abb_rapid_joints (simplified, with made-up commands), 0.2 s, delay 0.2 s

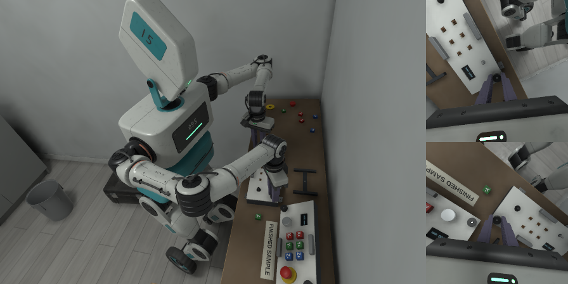R joints 100 8 -102 86 -79 80 -149, 445 19 52, 0 0 -100, -70 71 0, 23. L joints 83 67 -82 142 -90 93 163, 286 237 52, 0 0 -100, -100 3 0, 24. Torso joints 246. Base. Camera 664 -516 868, -48 57 -67, 84 53 -16
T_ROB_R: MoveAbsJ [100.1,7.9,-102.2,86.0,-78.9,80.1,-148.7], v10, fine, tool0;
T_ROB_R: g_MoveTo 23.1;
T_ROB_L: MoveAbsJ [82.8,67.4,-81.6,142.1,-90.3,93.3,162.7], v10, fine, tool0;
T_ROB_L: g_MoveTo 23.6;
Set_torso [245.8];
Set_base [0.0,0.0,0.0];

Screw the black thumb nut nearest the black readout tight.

T_ROB_R: MoveAbsJ [100.7,7.8,-103.0,86.1,-78.2,79.4,-130.1], v20, fine, tool0;
T_ROB_R: g_MoveTo 13.0;
T_ROB_L: MoveAbsJ [82.2,67.4,-80.9,142.1,-90.4,93.5,143.8], v20, fine, tool0;
T_ROB_L: g_MoveTo 12.9;
Set_base [0.0,0.1,0.0];
